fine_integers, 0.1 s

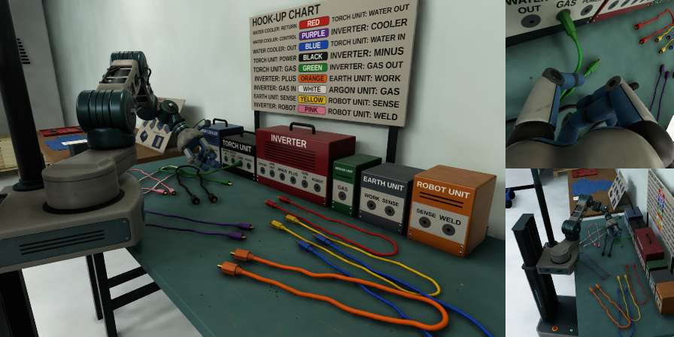R 439 393 66, 42 -55 -72, -79 -61 0, 26, tips 0 -23 158, -14 0 124, 0 22 158, 24 0 95. Base. Camera 138 -742 391, 37 88 -28, 92 -39 -2
43923,39263,6650,23705,-11663,9532,2587,0,-2266,15766,-1423,0,12447,0,2221,15761,2356,0,9540,0,0,0

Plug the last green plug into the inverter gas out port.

43981,39264,6686,23705,-11662,9532,2305,0,-1862,15814,-1517,0,12210,0,1985,15817,2341,0,9828,-2,0,0
